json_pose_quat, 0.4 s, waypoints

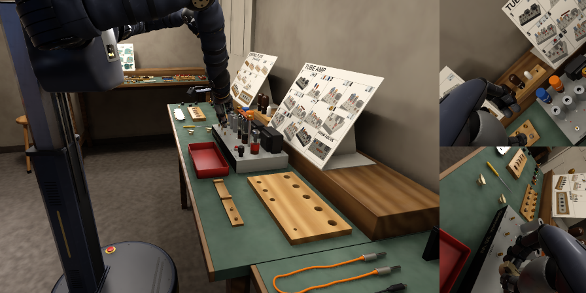R 480 119 120, 26 2 -97, -8 100 0, 12, tips 16 33 124, 24 61 126, 6 59 125, -10 43 56, -22 42 51. L 460 330 316, 0 0 -100, -100 0 0, 31, tips 15 -24 124, 24 -69 125, 6 -70 125, -10 -40 66, -21 -39 59. Base. Camera 402 -915 450, 5 92 -38, 100 -6 0
{"right": {"position": [0.480, 0.119, 0.120], "rotation": [0.129, -0.040, 0.991, 0.005], "gripper": 0.012, "thumb": [0.016, 0.033, 0.124], "index": [0.024, 0.061, 0.126], "middle": [0.006, 0.059, 0.125], "ring": [-0.010, 0.043, 0.056], "little": [-0.022, 0.042, 0.051]}, "left": {"position": [0.460, 0.330, 0.316], "rotation": [0.001, 0.708, -0.706, 0.001], "gripper": 0.031, "thumb": [0.015, -0.024, 0.124], "index": [0.024, -0.069, 0.125], "middle": [0.006, -0.070, 0.125], "ring": [-0.010, -0.040, 0.066], "little": [-0.021, -0.039, 0.059]}, "base": [0.000, 0.000, 0.000]}

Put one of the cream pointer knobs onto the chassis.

{"right": {"position": [0.486, 0.163, 0.102], "rotation": [0.130, -0.084, 0.988, 0.011], "gripper": 0.000, "thumb": [0.017, 0.042, 0.122], "index": [0.023, 0.055, 0.124], "middle": [0.006, 0.056, 0.124], "ring": [-0.011, 0.043, 0.056], "little": [-0.021, 0.041, 0.052]}, "left": {"position": [0.459, 0.330, 0.316], "rotation": [0.001, 0.708, -0.706, 0.002]}}
